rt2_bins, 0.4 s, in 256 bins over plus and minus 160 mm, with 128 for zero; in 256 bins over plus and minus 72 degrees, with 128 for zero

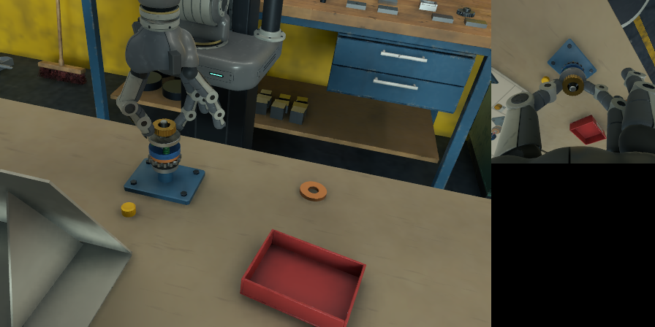R 528 141 137, 0 1 -100, -76 65 1, 36, tips 0 -31 175, 30 94 176, 0 28 178, -30 95 176. Camera 1144 482 565, -77 -23 -59, -34 94 8

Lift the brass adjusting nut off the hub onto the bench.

0 128 127 143 128 127 134 221 128 128 128 128 128 128 128 128 128 128 128 128
